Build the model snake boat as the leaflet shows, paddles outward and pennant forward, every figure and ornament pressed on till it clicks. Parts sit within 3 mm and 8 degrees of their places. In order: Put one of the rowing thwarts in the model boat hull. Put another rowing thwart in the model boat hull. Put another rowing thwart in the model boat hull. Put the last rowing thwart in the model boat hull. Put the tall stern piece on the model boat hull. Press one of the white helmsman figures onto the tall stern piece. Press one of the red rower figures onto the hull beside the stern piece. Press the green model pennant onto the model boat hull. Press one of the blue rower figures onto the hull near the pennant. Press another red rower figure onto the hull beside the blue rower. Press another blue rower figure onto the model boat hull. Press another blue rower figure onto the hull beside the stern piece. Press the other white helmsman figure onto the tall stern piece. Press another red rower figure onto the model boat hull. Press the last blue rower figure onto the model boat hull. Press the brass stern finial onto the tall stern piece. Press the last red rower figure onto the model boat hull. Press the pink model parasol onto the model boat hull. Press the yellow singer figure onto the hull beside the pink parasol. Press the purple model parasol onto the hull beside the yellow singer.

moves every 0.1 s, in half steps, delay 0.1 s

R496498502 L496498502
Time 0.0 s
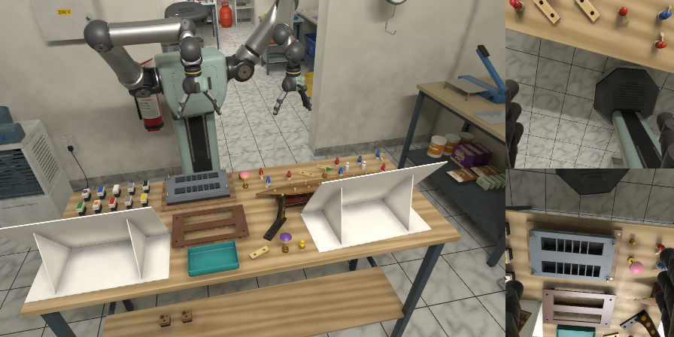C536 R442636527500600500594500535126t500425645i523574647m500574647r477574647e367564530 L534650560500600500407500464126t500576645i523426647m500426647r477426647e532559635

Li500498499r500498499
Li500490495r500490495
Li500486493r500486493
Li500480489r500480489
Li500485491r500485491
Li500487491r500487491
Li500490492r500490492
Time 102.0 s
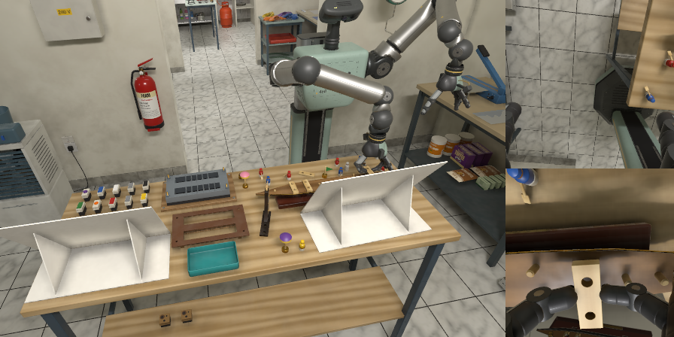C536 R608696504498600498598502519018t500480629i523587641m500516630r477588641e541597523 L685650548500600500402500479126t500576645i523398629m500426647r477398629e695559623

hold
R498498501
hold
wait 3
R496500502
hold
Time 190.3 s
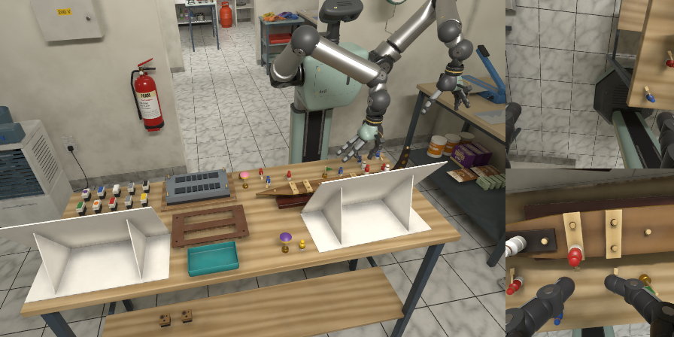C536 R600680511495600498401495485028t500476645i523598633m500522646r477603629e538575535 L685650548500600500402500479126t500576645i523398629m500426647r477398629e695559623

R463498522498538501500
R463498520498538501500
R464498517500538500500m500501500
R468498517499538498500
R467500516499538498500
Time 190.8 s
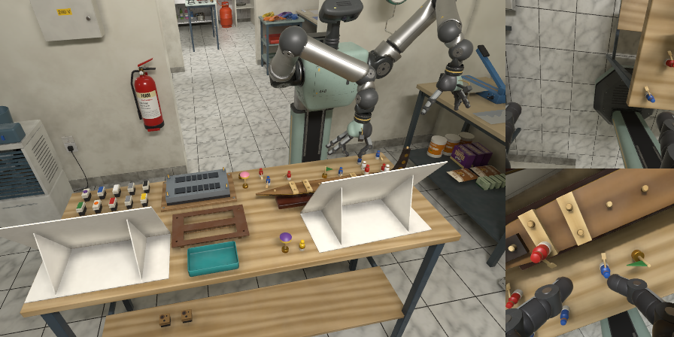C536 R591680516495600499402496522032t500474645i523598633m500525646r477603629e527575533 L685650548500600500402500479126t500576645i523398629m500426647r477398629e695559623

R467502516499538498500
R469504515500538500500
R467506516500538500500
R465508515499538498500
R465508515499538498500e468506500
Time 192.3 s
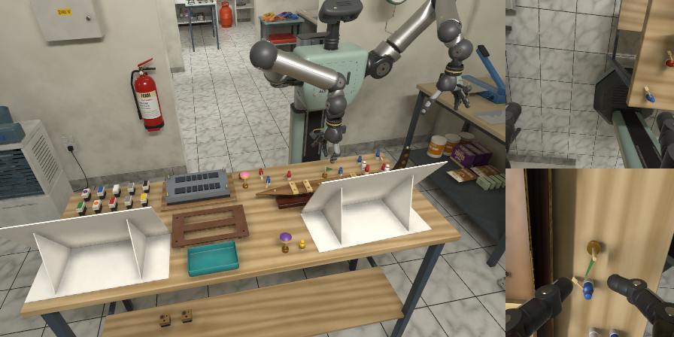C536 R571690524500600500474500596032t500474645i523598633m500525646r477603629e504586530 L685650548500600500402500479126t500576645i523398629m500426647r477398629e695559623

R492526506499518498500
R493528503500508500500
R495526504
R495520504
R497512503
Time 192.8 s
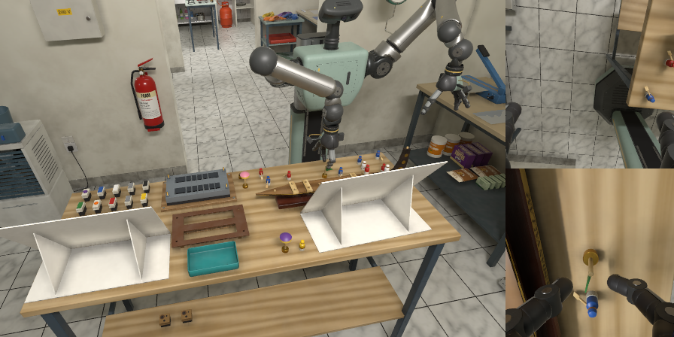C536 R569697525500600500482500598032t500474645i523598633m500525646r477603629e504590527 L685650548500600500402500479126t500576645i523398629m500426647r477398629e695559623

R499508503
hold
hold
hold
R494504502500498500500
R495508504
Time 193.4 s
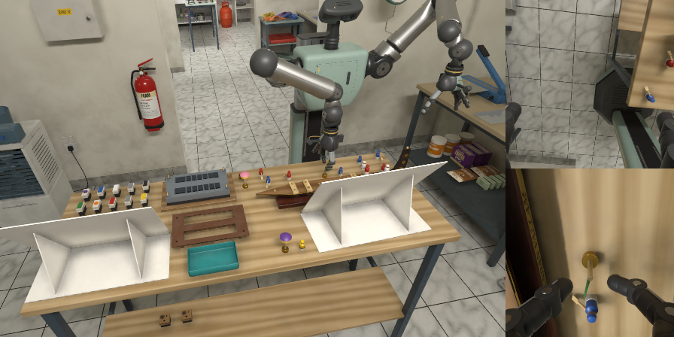C536 R569699525500600500482500598032t500474645i523598633m500525646r477603629e504591527 L685650548500600500402500479126t500576645i523398629m500426647r477398629e695559623

R495520504
R496530502
R498534501
R501534502
R499526503
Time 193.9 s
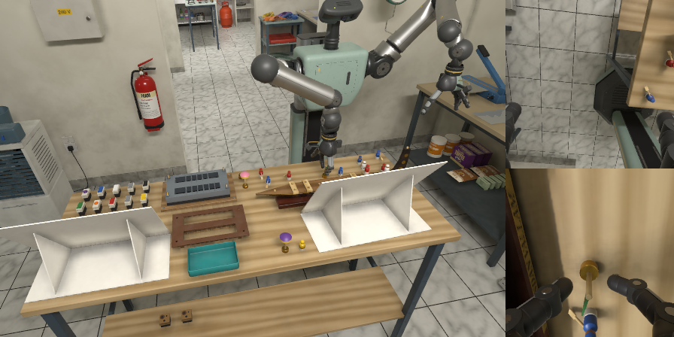C536 R569706526500600500481500598032t500474645i523598633m500525646r477603629e506596524 L685650548500600500402500479126t500576645i523398629m500426647r477398629e695559623

R499518503
R499512503499500498500
R498510501
R498508501
hold
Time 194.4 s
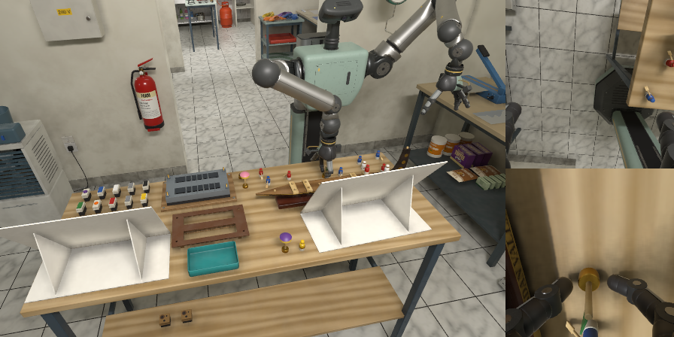C536 R569710526500600500481500598032t500474645i523598633m500525646r477603629e506599523 L685650548500600500402500479126t500576645i523398629m500426647r477398629e695559623

R499502503
R499502503
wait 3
Rt500503500m500497500
Rt500504500m500496500
Rm500496500
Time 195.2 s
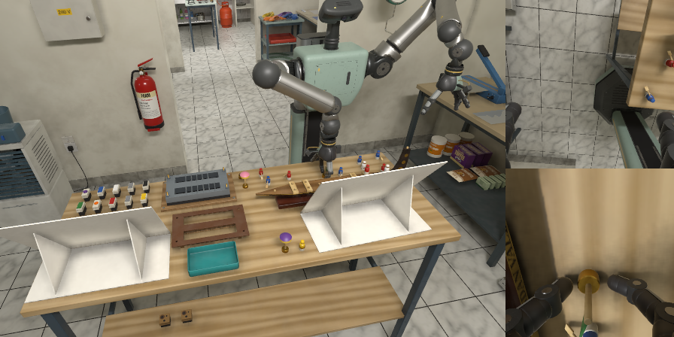C536 R569711526500600500481500598031t500475645i523598633m500524646r477603629e506599523 L685650548500600500402500479126t500576645i523398629m500426647r477398629e695559623

Rt500504500m500496500
Rt500504500m500496500
Rt500504500m500496500
Rt500504500m500496500
Rt500504500m500496500
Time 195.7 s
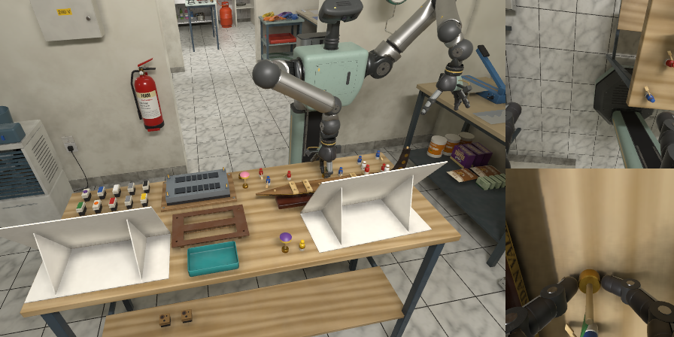C536 R569711526500600500481500598019t500481645i523598633m500518647r477603629e506599523 L685650548500600500402500479126t500576645i523398629m500426647r477398629e695559623

Rt500502499m500495498
Rt500509497i500502498m500485494r500497502
Rt500516493i500499501m500475488r500494505
Rt500518492i500496503m500473487r500494505
Rt500519492i500495504r500494505
Rt500518492i500495504r500494505
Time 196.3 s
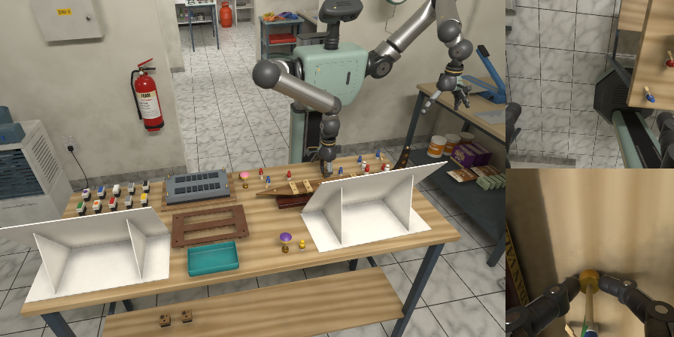C536 R569711526500600500481500598015t500482644i523595636m500515646r477597634e506599523 L685650548500600500402500479126t500576645i523398629m500426647r477398629e695559623

Ri500495504r500493505
Rr500493505
hold
Rr500496503
hold
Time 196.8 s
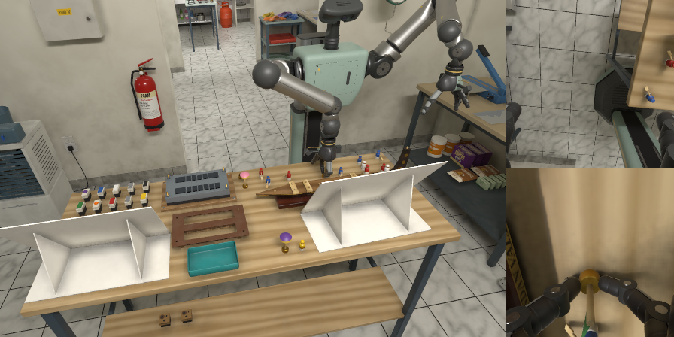C536 R569711526500600500481500598015t500483644i523588641m500516646r477589640e506599523 L685650548500600500402500479126t500576645i523398629m500426647r477398629e695559623

R498498501r500499500
R498494501r500501499e505492502
R498488501
R499482503
R499478503
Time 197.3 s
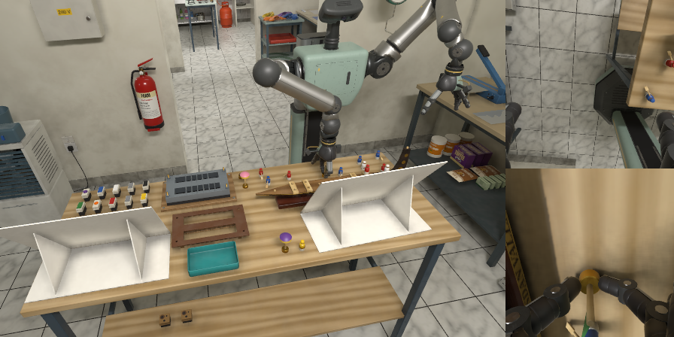C536 R569710525500600500481500598015t500483644i523587641m500516646r477584643e506597524 L685650548500600500402500479126t500576645i523398629m500426647r477398629e695559623

R499472503
R498468501
R498464501
R498464501500506500500
R499464503500520500500
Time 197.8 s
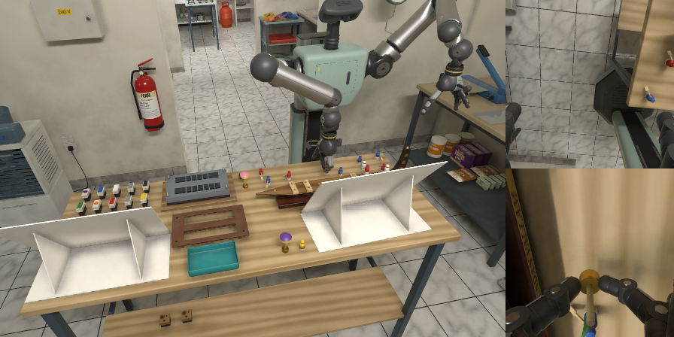C536 R569701526500600500482500598015t500483644i523587641m500516646r477584643e503592526 L685650548500600500402500479126t500576645i523398629m500426647r477398629e695559623

R499466503500530500500
R498472501500534500500
R495476498500536500500e495488509
R489480494501538502500e491488510
R484482492500538500500
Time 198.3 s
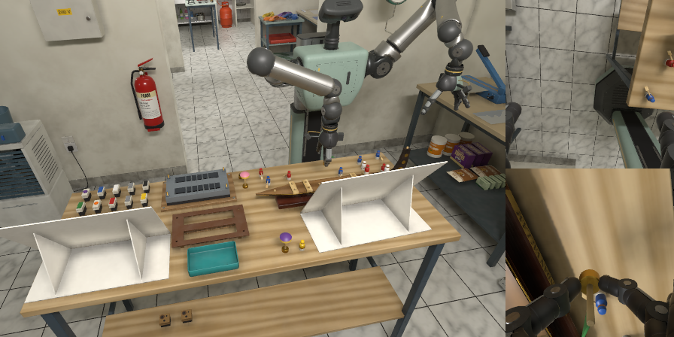C536 R568694525500600500512500599015t500483644i523587641m500516646r477584643e501589529 L685650548500600500402500479126t500576645i523398629m500426647r477398629e695559623

R478484489498538501500
R475484487498536501500
R472484484500538500500
R469484483500538500500
R467486479500538500500
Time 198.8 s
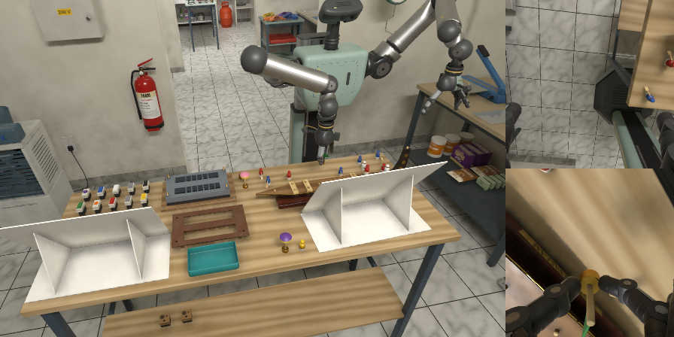C536 R562689521500600499547501588015t500483644i523587641m500515646r477584643e493589532 L685650548500600500402500479126t500576645i523398629m500426647r477398629e695559623

R467488479500536500500
R465488478498538501500e475498513
R466490480498538501500e477498512
R468490481500536500500e479502511
R470492480500536500500
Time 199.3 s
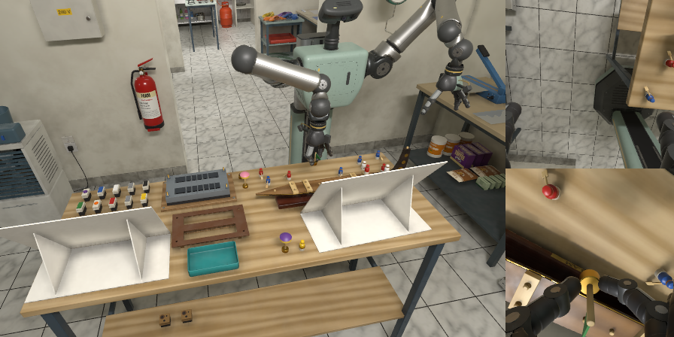C536 R553687515499600499575501567015t500483644i523587641m500515646r477584643e486589535 L685650548500600500402500479126t500576645i523398629m500426647r477398629e695559623

R471492482498538501500
R472492484498538501500
R473492483500538500500
R472492484500538500500
R472494484498536501500
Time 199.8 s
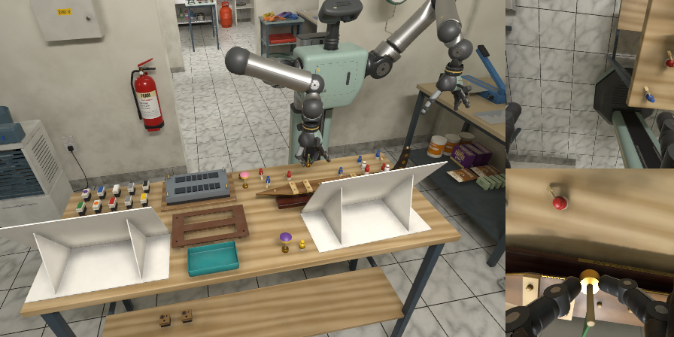C536 R545685509499600499593501536015t500483644i523587641m500515646r477584643e480592538 L685650548500600500402500479126t500576645i523398629m500426647r477398629e695559623

R473494481498536501500
R473494483498538501500e488502507
R473494483499538498500e488500507
R473494483499538498500e488504507
R472494484498538501500
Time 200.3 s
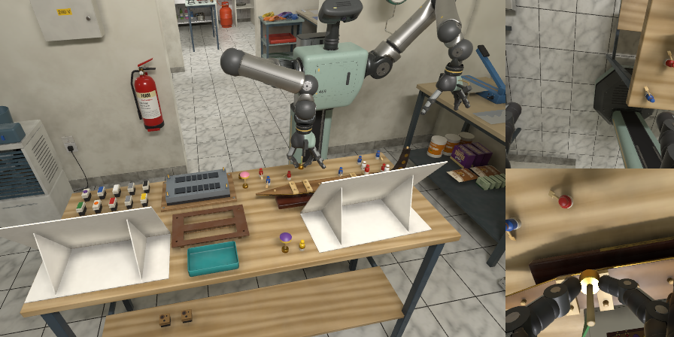C536 R538683504499600499600501501015t500483644i523587641m500515646r477584643e476593540 L685650548500600500402500479126t500576645i523398629m500426647r477398629e695559623

R472494484498538501500
R472494484500538500500e495490509
R472496484500536500500e499484509
R473494483498536501500e496496506
R473496483498538501500e493506503
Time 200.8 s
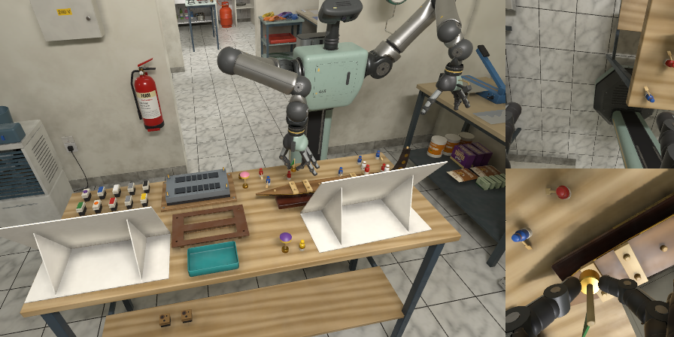C536 R530682499499600499594501466015t500483644i523587641m500515646r477584643e474592542 L685650548500600500402500479126t500576645i523398629m500426647r477398629e695559623

R473496483499538498500e493506503
R471498482499538498500
R471498482498538501500
R472500484498536501500
R473500481500536500500
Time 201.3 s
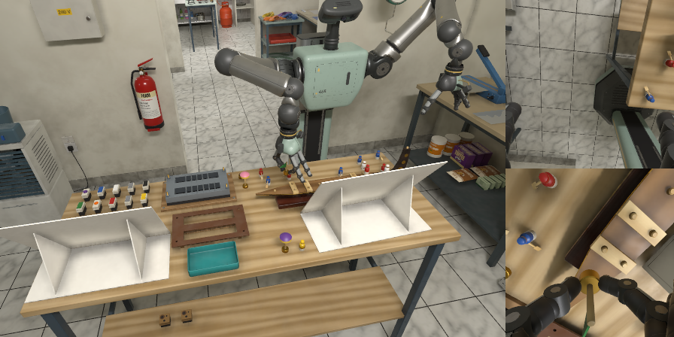C536 R523682493499600498575500434015t500483644i523587641m500516646r477584643e471594544 L685650548500600500402500479126t500576645i523398629m500426647r477398629e695559623

R467500479500538500500
R467502479498538501500
R467504479497538499500
R473504483497528499500
R483506490498514501500e503500497
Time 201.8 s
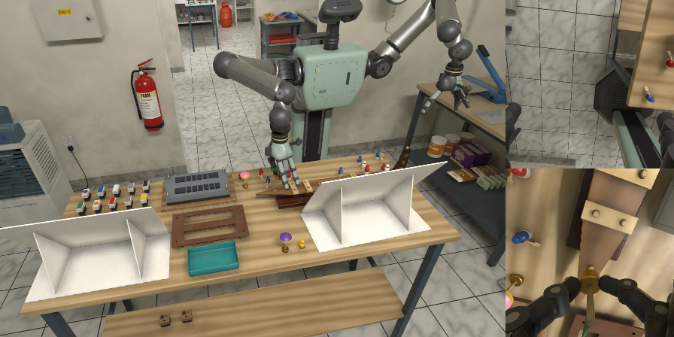C536 R514683487499600498548499412015t500483644i523587641m500515646r477584643e469597544 L685650548500600500402500479126t500576645i523398629m500426647r477398629e695559623

R492512497e507498495
R500514500500500500500
R501516502
R501510502
R499506503
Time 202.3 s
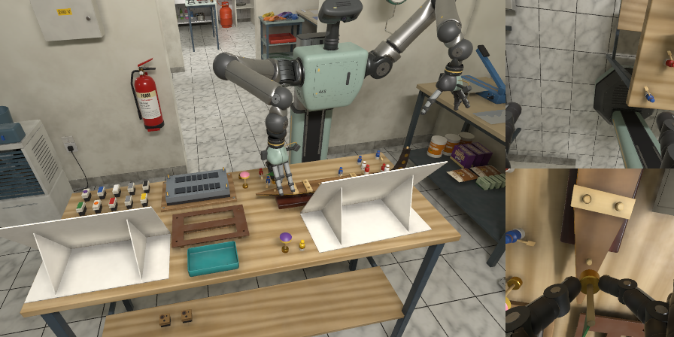C536 R513687485498600498545499411015t500483644i523587641m500515646r477584643e470598543 L685650548500600500402500479126t500576645i523398629m500426647r477398629e695559623

hold
hold
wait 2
R501498502
R503498503
hold
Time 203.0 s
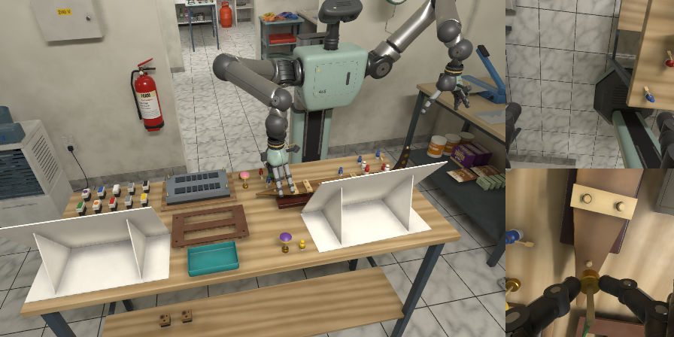C536 R513688486498600498545499411015t500483644i523587641m500515646r477584643e470598543 L685650548500600500402500479126t500576645i523398629m500426647r477398629e695559623

hold
hold
R501506502499502498500t500522490m500468483
R501516502t500523489m500467482
R499520503m500466482
R499518503m500466481
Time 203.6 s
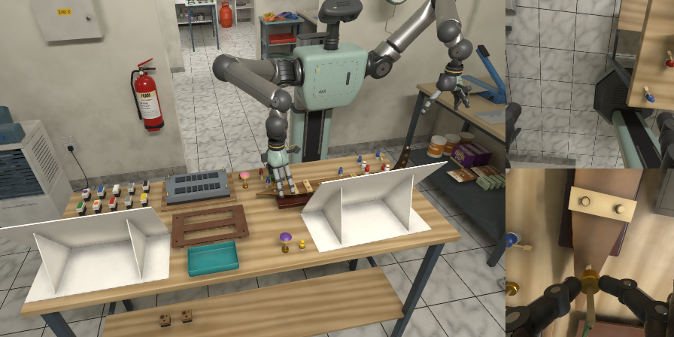C536 R513690486499600498545498410015t500483644i523587641m500515646r477584643e469600543 L685650548500600500402500479126t500576645i523398629m500426647r477398629e695559623

R501516502
R501512502
R499510503
R499508503
R499504503
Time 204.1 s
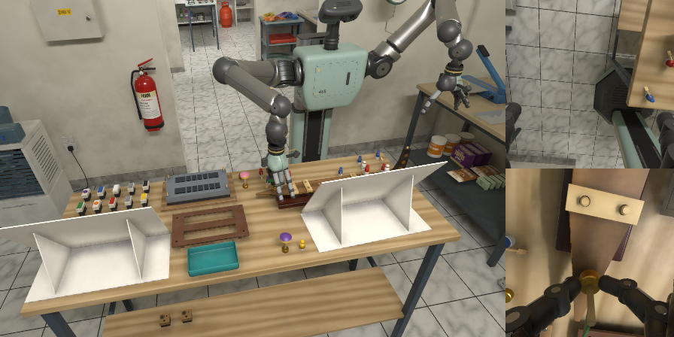C536 R513694486499600498545498410015t500483644i523587641m500515646r477584643e469601542 L685650548500600500402500479126t500576645i523398629m500426647r477398629e695559623

R501502502
R501502502
R501502502
R501502502
R501502502
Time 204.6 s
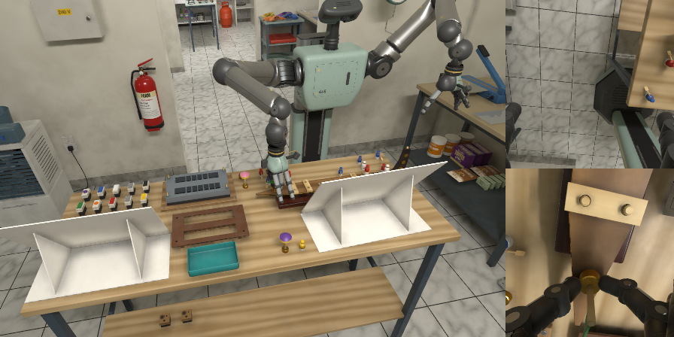C536 R513695486499600498545498410015t500483644i523587641m500515646r477584643e469602542 L685650548500600500402500479126t500576645i523398629m500426647r477398629e695559623

R501504502
R501506502
R501506502
R500508500
R500510500
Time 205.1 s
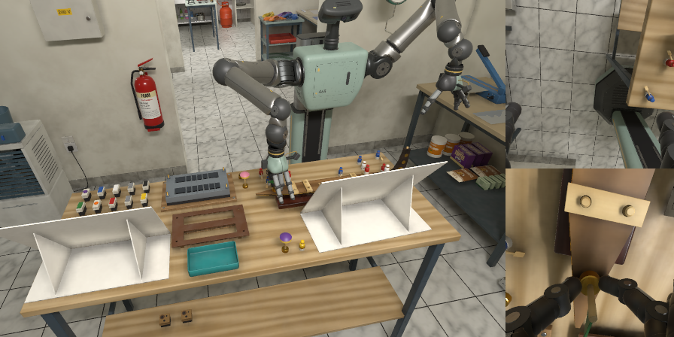C536 R513696486499600498544498410014t500483644i523587641m500516646r477584643e469602541 L685650548500600500402500479126t500576645i523398629m500426647r477398629e695559623

R501510502
R501508502
R501510502
hold
hold
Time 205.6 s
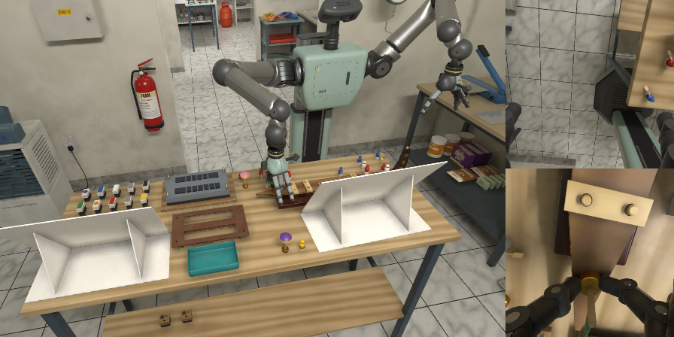C536 R513697486499600497544498410014t500483644i523587641m500515645r477584643e469603541 L685650548500600500402500479126t500576645i523398629m500426647r477398629e695559623

hold
R501510502
R501512502
R501512502
hold
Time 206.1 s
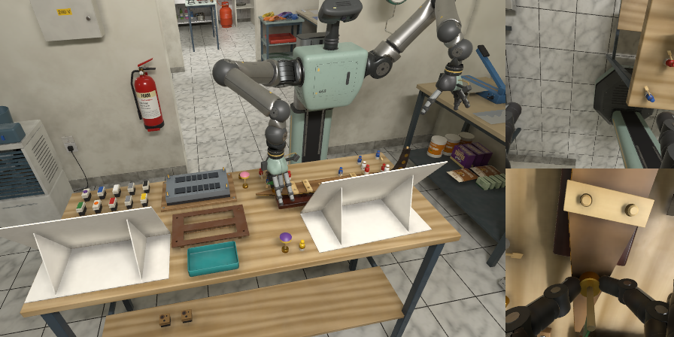C536 R513698486499600497544498410014t500483644i523587641m500515645r477584643e469603541 L685650548500600500402500479126t500576645i523398629m500426647r477398629e695559623

R500510500
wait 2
R500506500m500467483
R500504500
R498502501
R498498501
R500498500
R500496500
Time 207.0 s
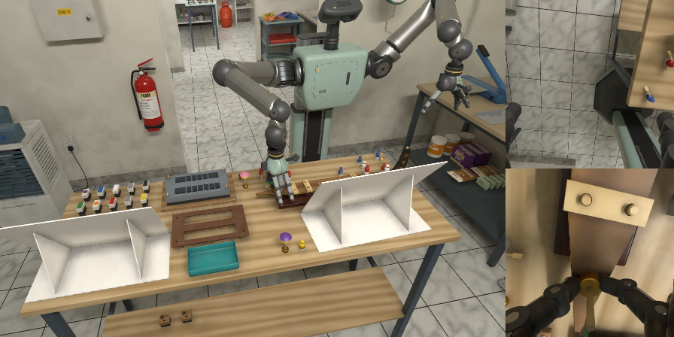C536 R513698486499600498544498410014t500483644i523587641m500515645r477584643e469603541 L685650548500600500402500479126t500576645i523398629m500426647r477398629e695559623

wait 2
Rt500522490m500470485
Rt500516493i500501499m500478490
Rt500513495m500483493
Rt500511496m500486495
R501496502t500509497m500489497
Rt500508497m500491497
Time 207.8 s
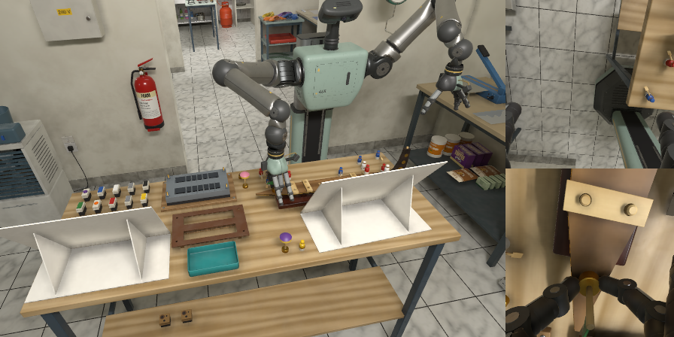C536 R513697486499600498544498410016t500482645i523584643m500516646r477584643e469603541 L685650548500600500402500479126t500576645i523398629m500426647r477398629e695559623

R498494501t500507498m500492498
Rt500506498i500505497m500493498
R501494502m500494498r500505497
Rt500506498i500506496
Rm500494498r500506496
Rt500505498i500504497
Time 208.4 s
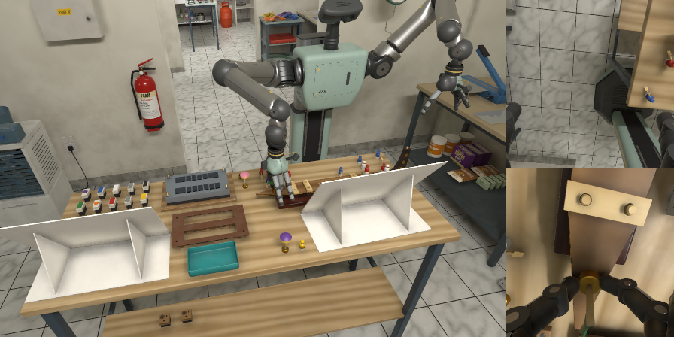C536 R513697486499600498544498410017t500481645i523588641m500516647r477588641e469603542 L685650548500600500402500479126t500576645i523398629m500426647r477398629e695559623

Rt500504499i500503498m500496499
Rt500501500i500501499m500499500r500501500
Rt500499500m500501500r500499500
hold
Rt500499500i500502499
Rm500501500r500498502
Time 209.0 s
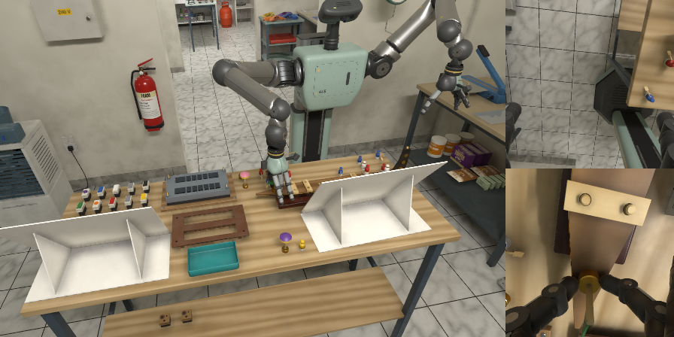C536 R513696485499600498545498410020t500480645i523584643m500517647r477587641e469603542 L685650548500600500402500479126t500576645i523398629m500426647r477398629e695559623

Rt500497500m500503500
Rt500493500i500507495m500507500r500503498
Ri500506495r500510493
Rt500497500i500511491r500508494
Ri500511492r500509493
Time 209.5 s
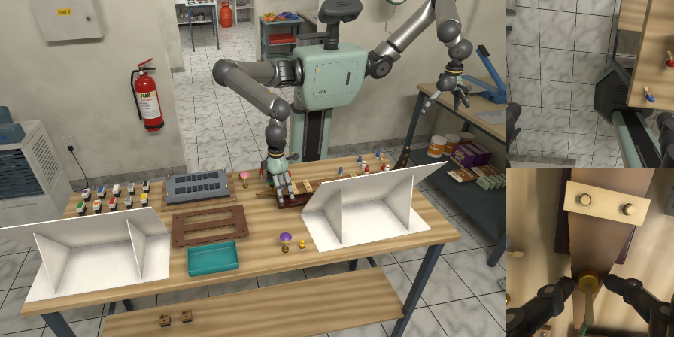C536 R513696485499600498545498410031t500474645i523589640m500523647r477592638e469603542 L685650548500600500402500479126t500576645i523398629m500426647r477398629e695559623

Ri500509493r500507494
Rr500508494
Ri500504497
hold
Ri500504497
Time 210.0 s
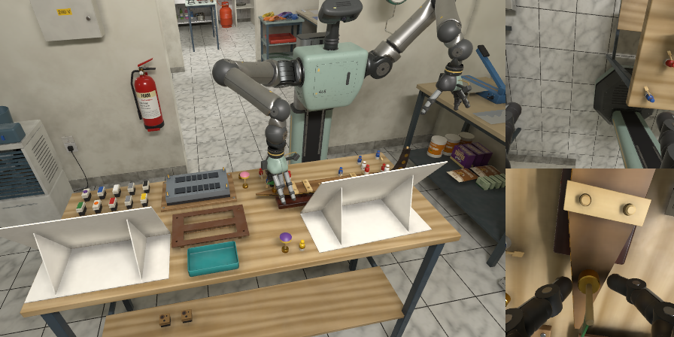C536 R513696485499600498545498410033t500474645i523596635m500524647r477602630e469603542 L685650548500600500402500479126t500576645i523398629m500426647r477398629e695559623

Ri500504497r500502498
Ri500504496
hold
Ri500504496
Ri500502498
hold
R499494503
R499488503
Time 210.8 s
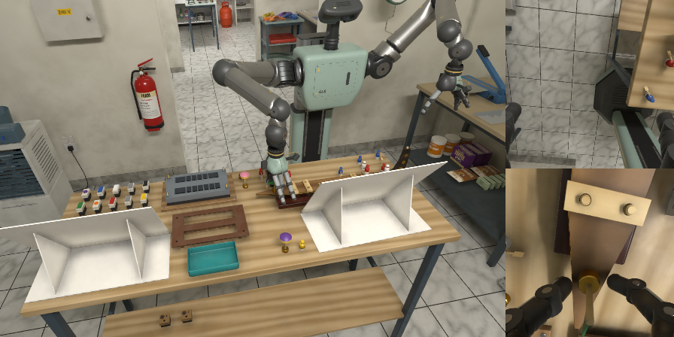C536 R513696486499600498545498410033t500474645i523598633m500524647r477601631e469603542 L685650548500600500402500479126t500576645i523398629m500426647r477398629e695559623

R501476502i500505496e505484502
R501466502
R502458504i500503497
R501454502i500503497
R501456502i500503497
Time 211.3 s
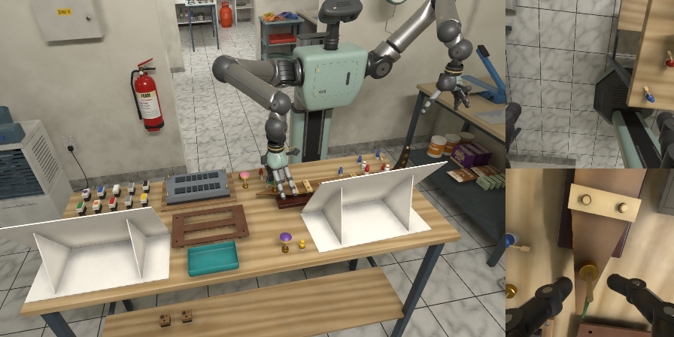C536 R513688486499600498545498410033t500474645i523600632m500524647r477601631e469598543 L685650548500600500402500479126t500576645i523398629m500426647r477398629e695559623

R499462503
R500472504
R499482507
R496488521500494500500i500504496
R491490536500486500500
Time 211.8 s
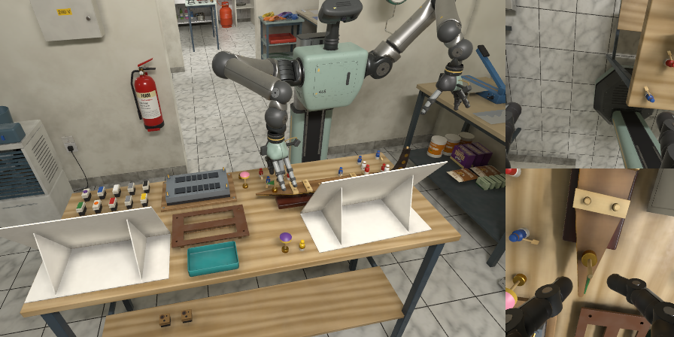C536 R513681487499600498545498411033t500474645i523600632m500524647r477601631e468597546 L685650548500600500402500479126t500576645i523398629m500426647r477398629e695559623

R489492546500476500500e476498525
R489492552501468502500t500502500i500503498m500498500r500502498
R491496551501464502500t500504499i500502498m500494498r500501499
R490500545503462501500t500502500i500502498m500498500r500502498
R492506542503462501500m500499500r500503497
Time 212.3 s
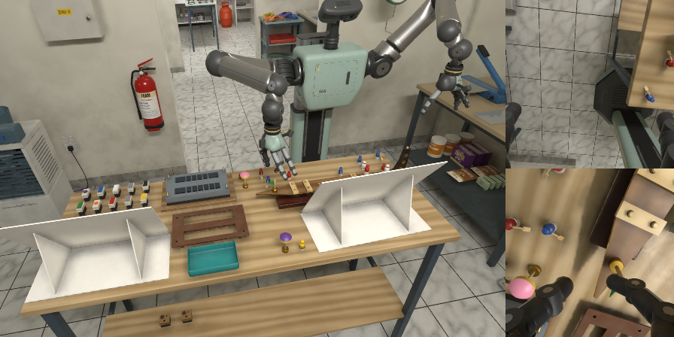C536 R510680499499600497567499426028t500476645i523601630m500521646r477600631e460598553 L685650548500600500402500479126t500576645i523398629m500426647r477398629e695559623

R492512542502464499500r500503497
R492518542502464499500e481512521
R493522542503462501500r500503497
R497524536501464502500
R499526529500464500500
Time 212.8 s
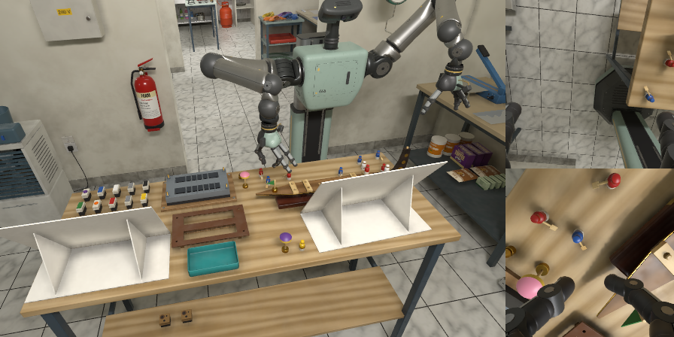C536 R508684510499600499589500454028t500476645i523602629m500522647r477600631e455603559 L685650548500600500402500479126t500576645i523398629m500426647r477398629e695559623

R499528520502462499500
R498530516502464499500
R499534513502468499500
R501536513500472500500
R499532509500484500500
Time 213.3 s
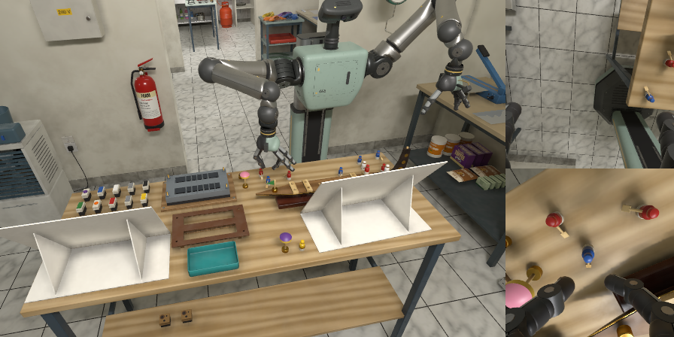C536 R508693514500600500599500486028t500476645i523602629m500522647r477600631e453607559 L685650548500600500402500479126t500576645i523398629m500426647r477398629e695559623

R500526506
R502518504500500500500e504498494
R501512502e505494496
R501504502
hold
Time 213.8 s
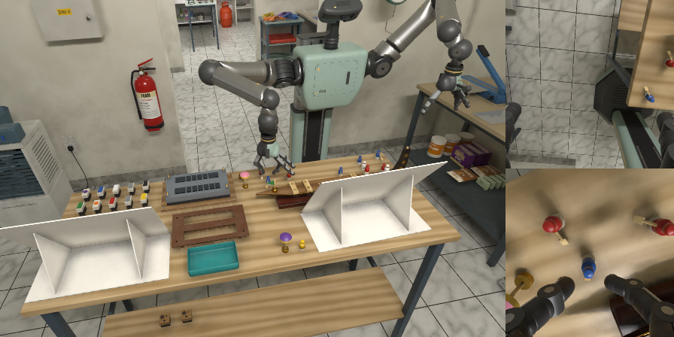C536 R508699515500600500600500490028t500476645i523602629m500522647r477600631e453608559 L685650548500600500402500479126t500576645i523398629m500426647r477398629e695559623

hold
hold
R500502500500510500500
R500508500500518500500
R500518500
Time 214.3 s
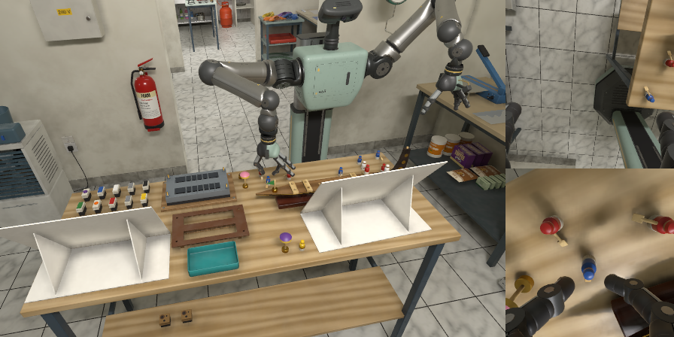C536 R508700515500600500599500483028t500476645i523602629m500522647r477600631e453608559 L685650548500600500402500479126t500576645i523398629m500426647r477398629e695559623

R498528501498504501500
R499528503
R501524502500500500500
R501518502e501514493
R499514503e498516496
